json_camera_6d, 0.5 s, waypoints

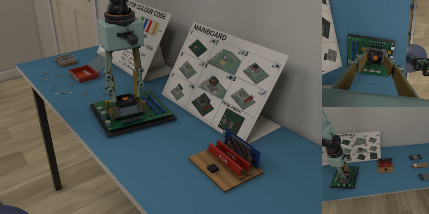R -119 -51 1111, 0 86 51, -91 22 -36, 70. Camera 632, 0 -86 -51
{"arm": {"position": [-0.119, -0.051, 1.111], "rotation": [0.425, 0.463, -0.778, -0.905, 0.222, -0.362], "gripper": 0.070}}

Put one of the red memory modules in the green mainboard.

{"arm": {"position": [-0.119, -0.061, 1.105], "rotation": [0.429, 0.463, -0.776, -0.903, 0.218, -0.369], "gripper": 0.070}}
